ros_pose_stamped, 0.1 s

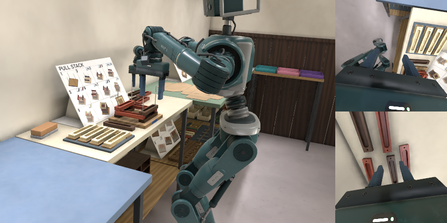R 500 -374 89, 0 0 -100, -98 18 0, 45. L 290 330 225, 0 0 -100, 93 -37 0, 66. Base. Camera 108 1356 493, 11 -95 -30, -99 -13 6
right_pose: {position: {x: 0.5004, y: -0.3743, z: 0.0889}, orientation: {x: 0.640, y: -0.769, z: -0.002, w: 0.000}}
right_gripper: {position: 0.0447}
left_pose: {position: {x: 0.2902, y: 0.3299, z: 0.2248}, orientation: {x: 0.827, y: 0.562, z: 0.000, w: 0.001}}
left_gripper: {position: 0.0658}
base: {forward: 0.0000, left: 0.0000, turn_left: 0.000}

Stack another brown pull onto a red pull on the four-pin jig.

right_pose: {position: {x: 0.5196, y: -0.4202, z: 0.0719}, orientation: {x: 0.623, y: -0.782, z: -0.002, w: 0.000}}
left_pose: {position: {x: 0.2903, y: 0.3301, z: 0.2244}, orientation: {x: 0.827, y: 0.562, z: 0.000, w: 0.000}}
